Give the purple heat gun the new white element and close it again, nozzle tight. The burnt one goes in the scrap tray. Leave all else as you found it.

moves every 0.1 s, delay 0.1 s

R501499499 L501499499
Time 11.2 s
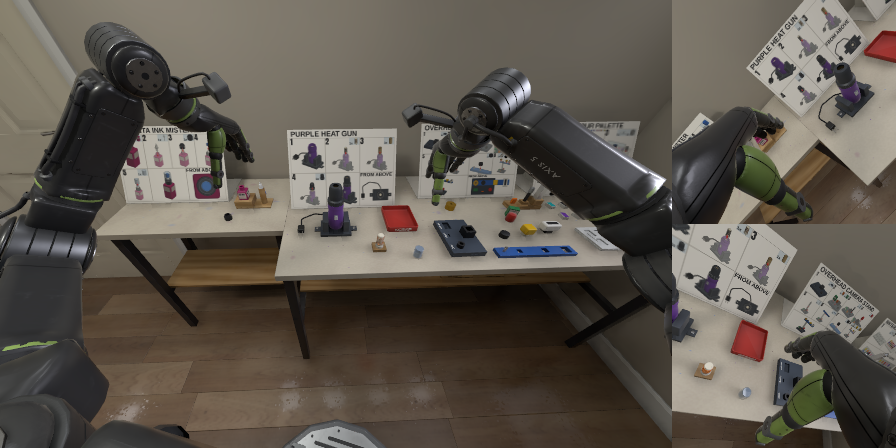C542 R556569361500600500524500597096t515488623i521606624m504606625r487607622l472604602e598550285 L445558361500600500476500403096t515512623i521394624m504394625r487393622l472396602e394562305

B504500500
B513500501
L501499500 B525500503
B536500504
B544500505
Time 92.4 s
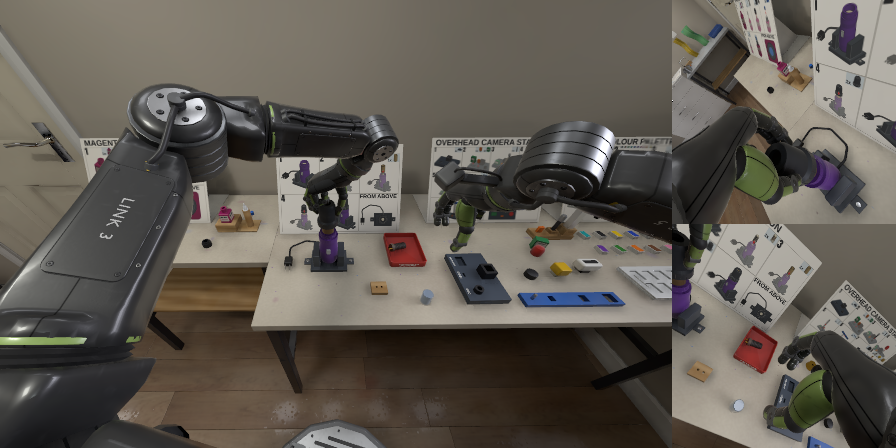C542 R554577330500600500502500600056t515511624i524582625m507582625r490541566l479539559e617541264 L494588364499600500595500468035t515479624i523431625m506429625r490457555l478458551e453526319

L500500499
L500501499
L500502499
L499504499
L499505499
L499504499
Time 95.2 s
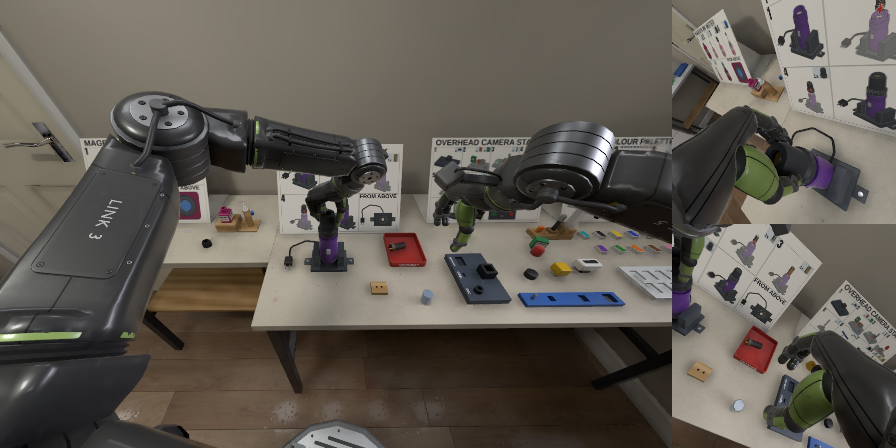C542 R555577330500600500502500600056t515511624i524582625m507582625r490541566l479539559e617541264 L494595364500600500575500434035t515479624i523431625m506429625r490457555l478458551e446528320

L501499498500550499500e457497493
L501500498500550499500
L501500498500550500500
L501500497500550500500e458510490
L500500497500550499500
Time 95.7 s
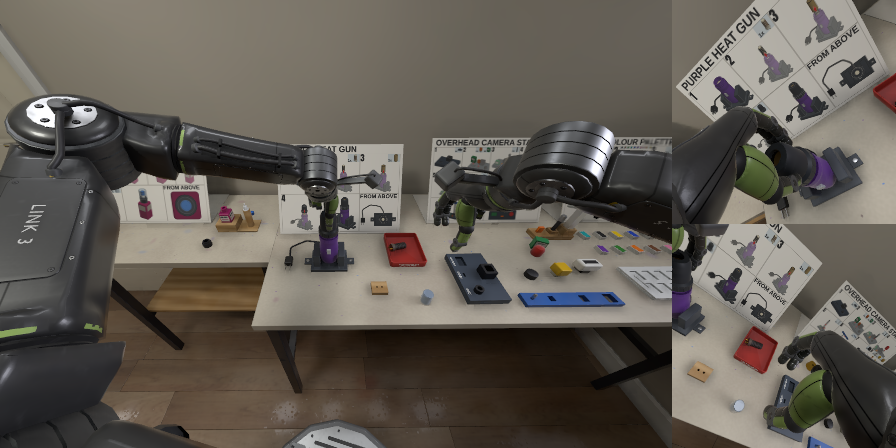C541 R555577330500600500502500600056t515511624i524582625m507582625r490541566l479539559e618541264 L495596363499600500491500400034t515479624i523431625m506429625r490457555l478458551e424527316

L500500497500545499500
L500500498500540500500
L500500498500538500500
L500500498500537500500
L500500498500536500500e496527505
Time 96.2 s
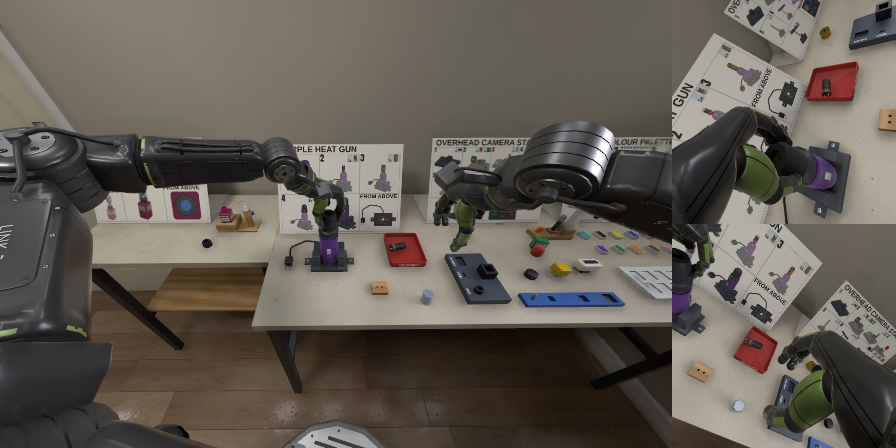C542 R555577330500600500502500600056t515511624i524582625m507582625r490541566l479539559e618541264 L495596362500600500419500442034t515479624i523431625m506429625r490457555l478458551e409537313

L500500498500538500500e500539508
L500500498500543500500e511540512
L499500498500543500500
L500499498500535500500t501468490m500515495
L500499498500525500500
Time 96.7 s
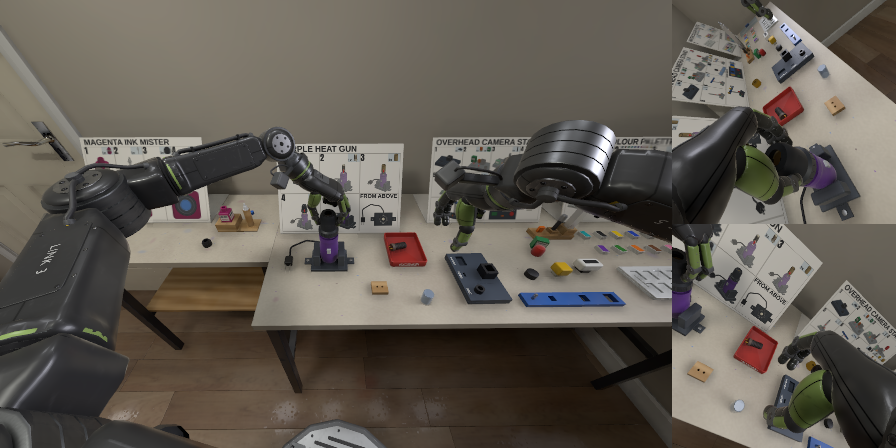C542 R555576330500600500502500600056t515511624i524582625m507582625r490541566l479539559e618541264 L494595362501600500400501509035t516479624i523431625m506429625r490457555l478458551e414552318

L500499498500513500500
hold
L501499498
hold
Lt501480495i499509498m500510497
L501498499500498501500t500497500i500501500m500502500
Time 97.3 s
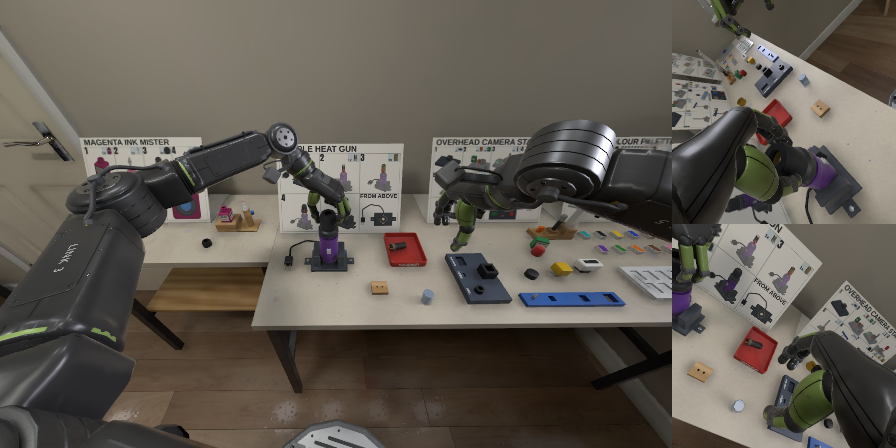C542 R555576330500600500502500600056t515511624i524582625m507582625r490541566l479539559e618541263 L494595362501600500402501520035t515479624i523431625m506429625r490457555l478458551e417553319

L501498500500496501500t500502500i500498500m500498500
L500498501500495500500t500503500i500496500m500496500
L499499501501492500500t500507499i500491500m500492500r500501501l500501501
L499500500501484500500t500512499i500486500m500487500r500501502
L499500499500475500500t500509500i500489500m500491500r500502506l501502505
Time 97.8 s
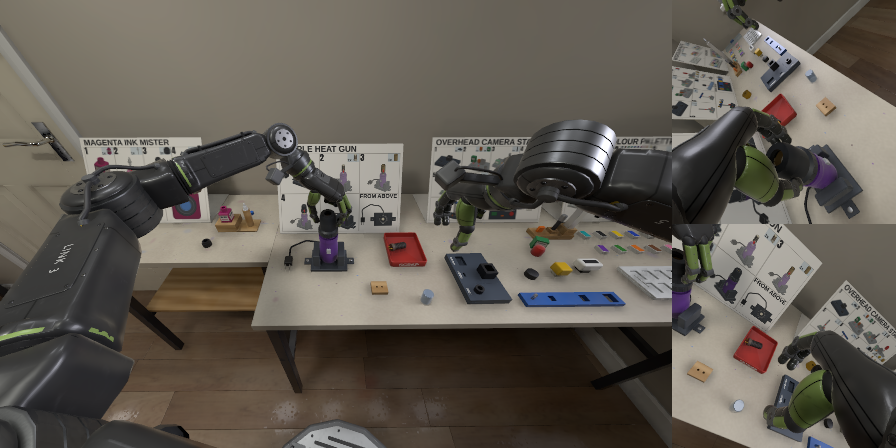C542 R555576330500600500502500600056t515511624i524582625m507582625r490541566l479539559e618541264 L494595362500600500400500509048t515486624i523424625m506422625r490457556l478459551e415552318

L499500499500467500500t500504500r500501504l501501504e484484491
L500499499500462500500r500501507l501501506
L500498499500460500500t500499500r500501505
L500499498500460500500r500501504l501501504e497480495
L500499499500460499500l500500502e505477498
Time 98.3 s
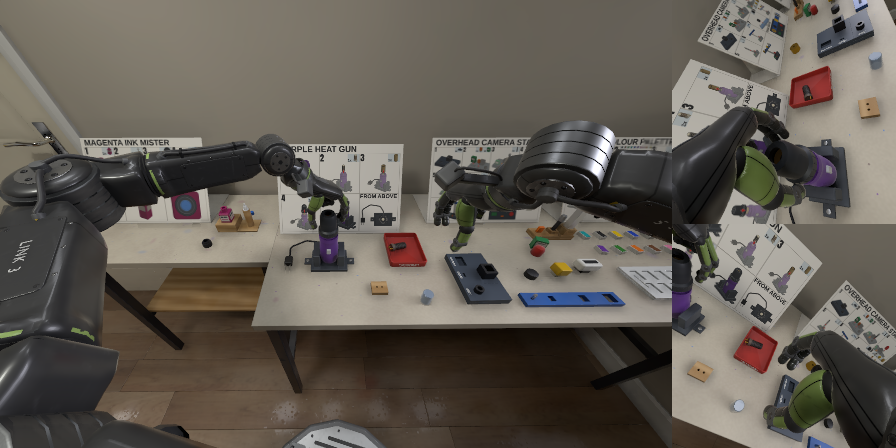C542 R555576330500600500502500600056t515511624i524582625m507582625r490541566l479539559e618541264 L494596363499600500416499446062t514492624i523415625m506415625r490460565l479461558e408545314

L501498499500461499500r500500501l500500501
L501499499500461500500
L501499499500458500500e523486508
L500499499500453500500
L500498499500449500500
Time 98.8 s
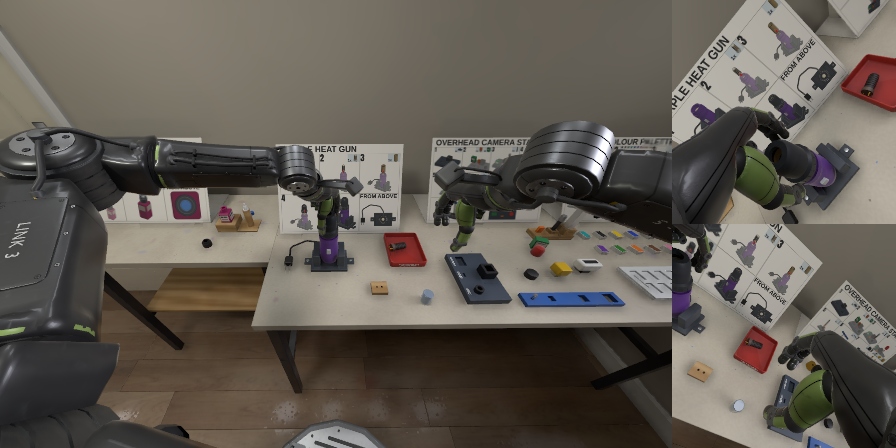C542 R555576330500600500502500600056t515511624i524582625m507582625r490541566l479539559e618541264 L494596362500600500485500401062t514492624i523415625m506415625r490460566l478461560e417534316

L500498500500448501500e546491513
L500499499500449501500
L500499499500449501500e548499509
L500500498499449500500
L500500498499449500500e547500503
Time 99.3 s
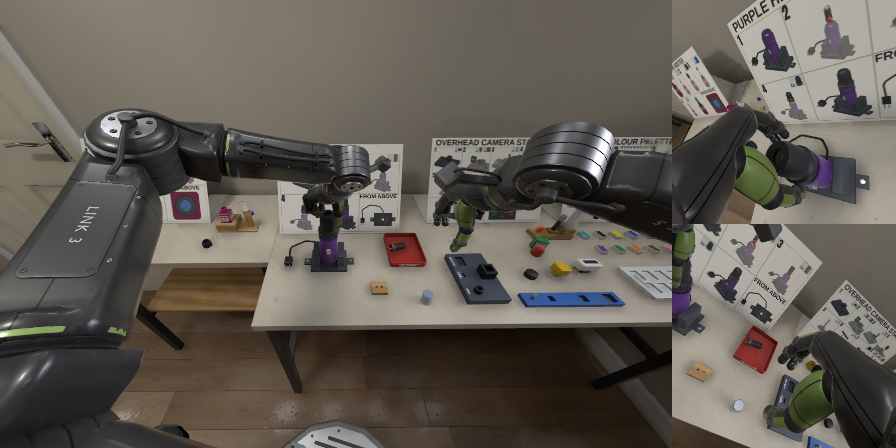C542 R555577330500600500502500600056t515511624i524582625m507582625r490541566l479539559e617541264 L494596363500600501572500430062t514492624i523415625m506415625r490460566l478461560e440533321

L500500498499449500500e548493498
L500498498500449500500
L500498498500456500500e531510500
L499500499499467500500
L498499500500480500500
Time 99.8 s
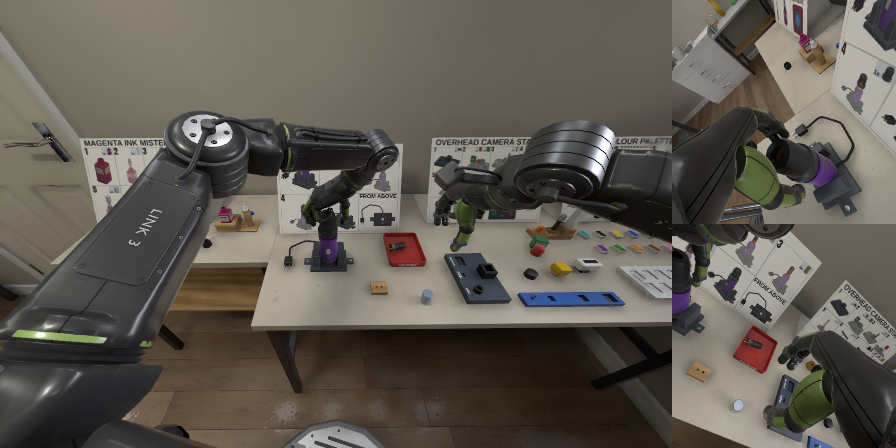C542 R554577330500600500502500600056t515511624i524582625m507582625r490541566l479539559e617541264 L494596362500600500600500502062t514492624i523415625m506415625r490460566l478461560e457533321

L499500499500491500500
hold
hold
L499499499500501500500t501498500i500502500m500501500
L498499499500502500500t501487500i500513500m500512500
